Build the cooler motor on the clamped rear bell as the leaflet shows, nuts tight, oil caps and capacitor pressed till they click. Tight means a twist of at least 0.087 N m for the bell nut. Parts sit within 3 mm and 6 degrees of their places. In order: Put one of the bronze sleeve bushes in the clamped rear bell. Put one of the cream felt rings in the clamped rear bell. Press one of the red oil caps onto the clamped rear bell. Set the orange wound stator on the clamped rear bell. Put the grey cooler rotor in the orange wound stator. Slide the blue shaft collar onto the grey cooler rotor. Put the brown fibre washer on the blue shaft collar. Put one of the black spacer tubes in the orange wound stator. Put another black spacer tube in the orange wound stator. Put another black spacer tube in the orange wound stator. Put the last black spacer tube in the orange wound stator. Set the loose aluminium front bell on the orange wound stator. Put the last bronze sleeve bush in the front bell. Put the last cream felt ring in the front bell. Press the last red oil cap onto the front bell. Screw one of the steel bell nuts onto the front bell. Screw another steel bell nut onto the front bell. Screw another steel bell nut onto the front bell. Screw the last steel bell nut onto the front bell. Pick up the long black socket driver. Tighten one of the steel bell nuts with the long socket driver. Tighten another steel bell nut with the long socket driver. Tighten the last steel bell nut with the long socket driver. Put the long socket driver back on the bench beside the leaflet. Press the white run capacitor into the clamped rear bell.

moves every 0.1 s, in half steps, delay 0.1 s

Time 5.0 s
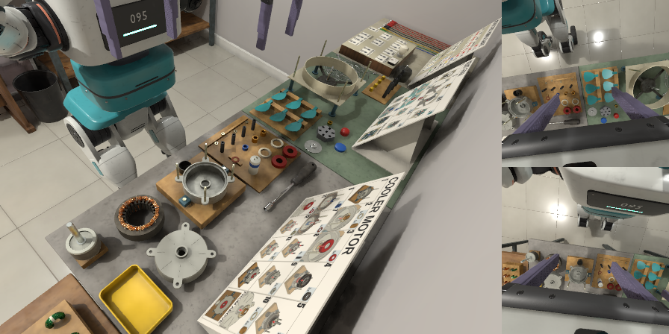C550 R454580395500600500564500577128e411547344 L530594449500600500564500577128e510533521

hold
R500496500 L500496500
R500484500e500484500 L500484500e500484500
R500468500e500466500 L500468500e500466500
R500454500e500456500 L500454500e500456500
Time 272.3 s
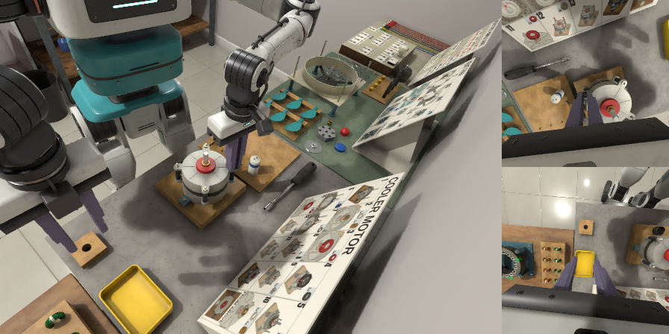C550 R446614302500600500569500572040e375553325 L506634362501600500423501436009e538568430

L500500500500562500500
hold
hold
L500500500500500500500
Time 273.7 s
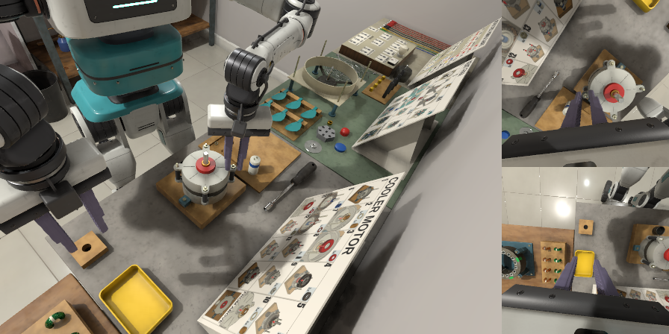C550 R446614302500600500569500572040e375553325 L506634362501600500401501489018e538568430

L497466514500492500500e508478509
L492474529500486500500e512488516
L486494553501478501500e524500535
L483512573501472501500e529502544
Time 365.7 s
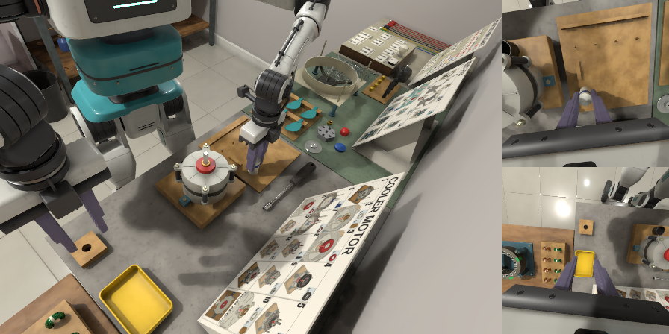C550 R446614302500600500569500572040e375553325 L523654381500600500563500577028e549565449

L493470498500498500500
L482450498500496500500
L465434494500496500500
L448426491500494500500e488458478
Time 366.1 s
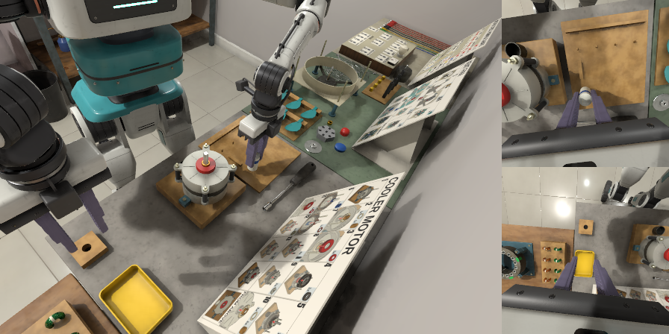C550 R446614302500600500569500572040e375553325 L521648381500600500562500578028e549563449

L440424490500492500500
L435424489500494500500
L433432489501494501500
L428440487501494501500
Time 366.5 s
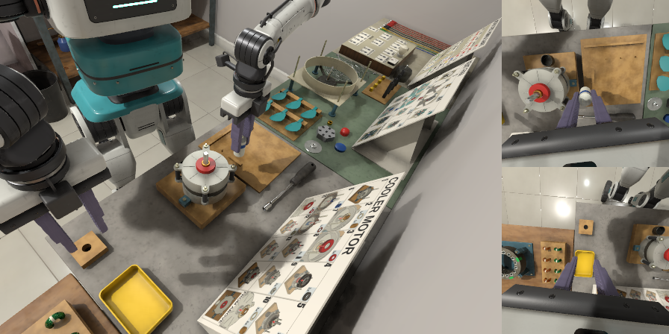C550 R446614302500600500569500572040e375553325 L508631379501600499558500581028e546554444

L421458485500494500500
L414478486500494500500e461476449
L410492485501494501500
L412502484501494501500
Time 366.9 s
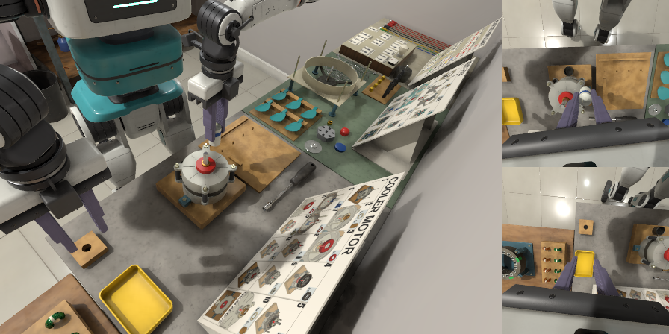C550 R446614302500600500569500572040e375553325 L491622376501600500554500584028e538548433

L430516489499494501500
L452532492499496501500
L478546496
L493556498
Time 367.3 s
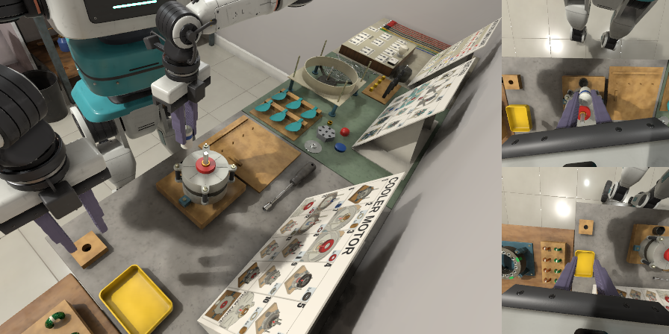C550 R446614302500600500569500572040e375553325 L475625373501600500551500586028e530548423

L500558500
L500558500e500524494
L500546500
L500530500
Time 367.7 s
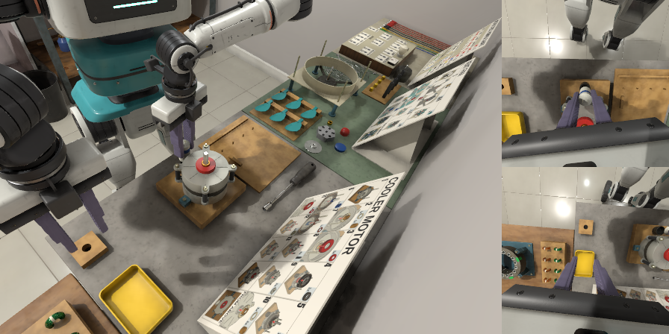C550 R446614302500600500569500572040e375553325 L475637373500600500551500586028e530555421

L500516500
L500504500
hold
hold
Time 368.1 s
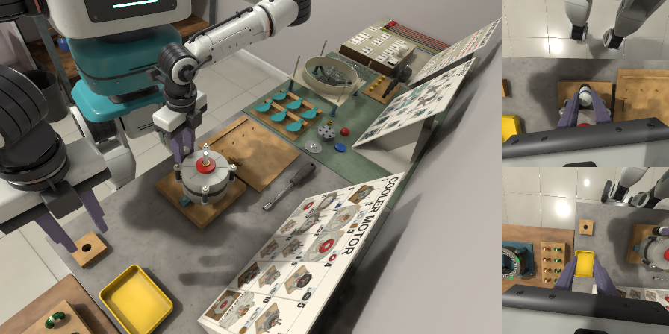C550 R446614302500600500569500572040e375553325 L475642373500600500551500586028e530557421

L500500500
L501504499500502500500
L501510499500504500500
L500510500500504500500
L499510501
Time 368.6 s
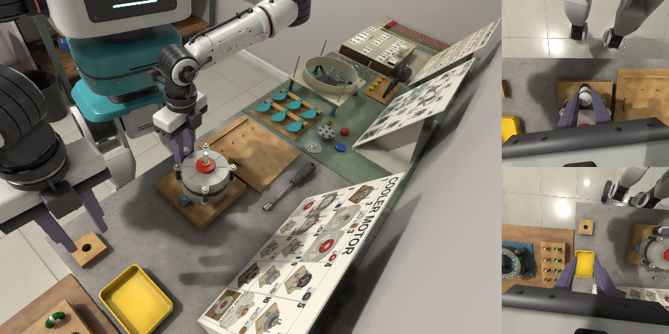C550 R446614302500600500569500572040e375553325 L475642373500600500552500586028e530557421

L499510501
L500510500
L500510500
L500510500
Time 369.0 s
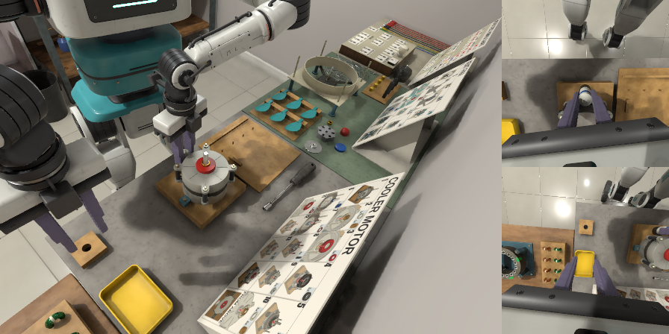C550 R446614302500600500569500572040e375553325 L474645373500600500553500585028e530559420

L500510500
L500508500
L500508500
L500510500
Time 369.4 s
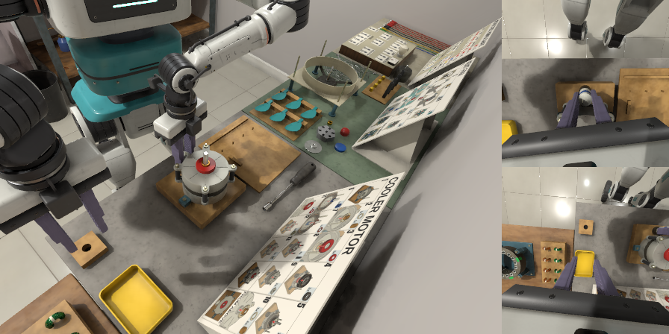C550 R446614302500600500569500572040e375553325 L474647373500600500553500585028e530560420

L500510500
L501512501
hold
hold
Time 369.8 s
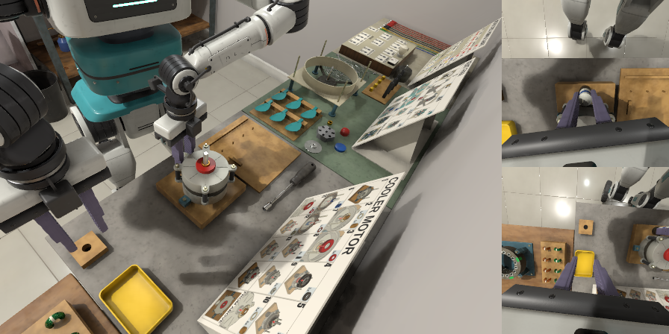C550 R446614302500600500569500572040e375553325 L475648373500600500553500585028e529560420

L501506501
L501500501500500500515
L501500501500500500510
hold
hold
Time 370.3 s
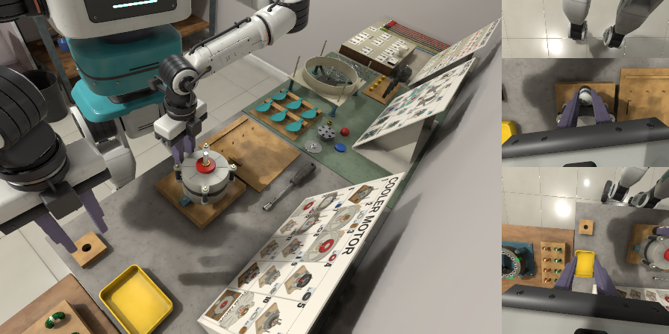C550 R446614302500600500569500572040e375553325 L475648373500600500553500585028e530561420

L500496500
L499486499
L500472500
L500452500
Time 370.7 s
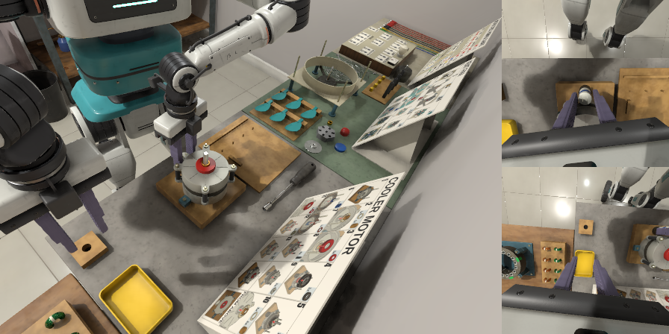C550 R446614302500600500569500572040e375553325 L475646373500600500553500585038e530560420

L500438500e501460507
L500434500
L500434503500500500522
L509440519
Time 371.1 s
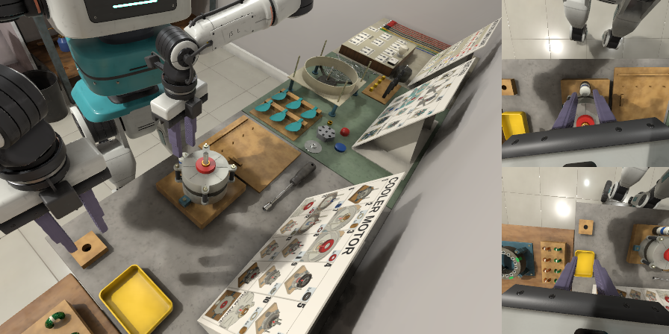C550 R446614302500600500569500572040e375553325 L475632373500600500553500585038e530553422

L521450541
L533462565
L542470584
L544476592e549482583
